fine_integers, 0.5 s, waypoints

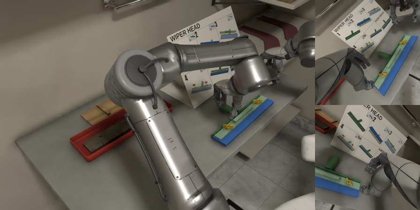R 658 -210 128, -1 0 -100, 94 34 -1, 49, tips 13 18 134, 26 83 135, 7 84 135, -10 44 71. L 525 15 128, 0 0 -100, -100 -9 0, 49, tips 13 -18 134, 26 -84 135, 7 -84 135, -11 -43 71. Base. Camera -143 410 752, 76 -18 -63, -25 -97 -2
65820,-21026,12788,-17978,-25713,69,4919,1326,1803,13377,2558,8315,13515,699,8368,13501,-1048,4354,7113,52490,1458,12802,-23175,21198,-95,4949,1322,-1793,13407,2557,-8354,13537,681,-8371,13526,-1066,-4342,7123,0,0,0

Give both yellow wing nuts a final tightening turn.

66248,-21913,14236,-15693,-27129,35,4927,1359,1808,13381,2558,8333,13516,702,8374,13497,-1049,4346,7070,51955,2216,14169,-24924,19062,-26,4953,1298,-1748,13399,2589,-8344,13540,680,-8377,13522,-1067,-4333,7081,-6,-2,-1
